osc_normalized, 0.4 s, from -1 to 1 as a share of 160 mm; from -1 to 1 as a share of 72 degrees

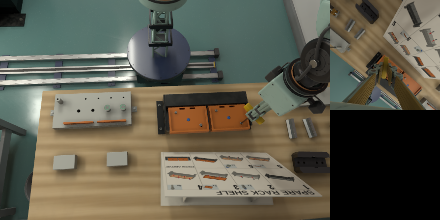R 775 244 198, 1 0 -100, 54 -84 0, 17. Base. Camera 977 -108 871, -32 8 -94, 7 100 6

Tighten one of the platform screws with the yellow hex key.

[0.001, -0.002, 0.020, 0.004, -0.001, 0.386, 1.00, 0.000, 0.000, 0.000]
